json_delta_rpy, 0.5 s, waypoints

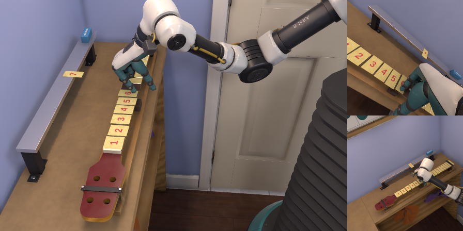R 527 -419 60, -10 7 -99, 82 -56 -12, 36, tips 9 -5 124, 18 46 124, 6 45 63, -10 43 56, -22 42 51. Base. Camera 800 279 617, -37 -65 -66, -87 50 0

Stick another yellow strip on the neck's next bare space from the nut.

{"arm": {"position": {"x": 24.6, "y": -16.2, "z": -3.9}, "rotation": {"roll": -0.1, "pitch": -0.1, "yaw": -0.1}, "thumb": {"thumb_x": -0.2, "thumb_y": 0.1, "thumb_z": 0.0}, "index": {"index_x": -0.3, "index_y": 2.9, "index_z": 0.9}, "middle": {"middle_x": 0.0, "middle_y": 0.0, "middle_z": -0.1}, "ring": {"ring_x": -0.2, "ring_y": 0.2, "ring_z": -0.5}, "little": {"little_x": 0.0, "little_y": -0.6, "little_z": 1.0}}, "base": {"forward": 0.1, "left": -0.1, "turn_left": 0.0}}
